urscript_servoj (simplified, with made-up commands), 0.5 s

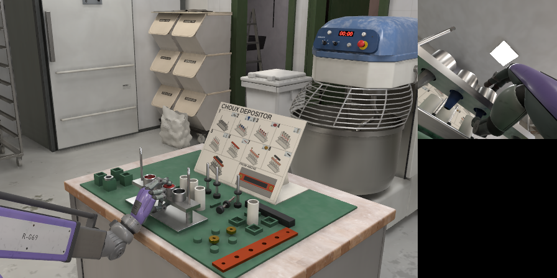R joints -26 57 120 -155 -73 155, 709 220 987, 100 -6 -4, 4 -1 100, 58, tips 15 10 122, 24 87 123, 6 81 122, -8 32 78, -18 32 70. Torso joints 712. Base. Camera -36 -784 1550, 65 70 -30, 74 -68 0
servoj([-0.4468, 0.9946, 0.120, -2.7060, -1.2768, 2.7020])
rq_move(95)
set_thumb([0.015, 0.010, 0.122])
set_index([0.024, 0.087, 0.123])
set_middle([0.006, 0.081, 0.122])
set_ring([-0.008, 0.032, 0.078])
set_little([-0.018, 0.032, 0.070])
set_torso([0.712])
set_base([0.000, 0.000, 0.0000])

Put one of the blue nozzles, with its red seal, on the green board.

servoj([-0.4454, 1.0104, 0.115, -2.7078, -1.2642, 2.6943])
rq_move(162)
set_thumb([0.016, 0.024, 0.121])
set_index([0.024, 0.080, 0.124])
set_middle([0.006, 0.074, 0.122])
set_ring([-0.008, 0.030, 0.071])
set_little([-0.016, 0.031, 0.062])
set_base([0.000, 0.000, 0.0005])
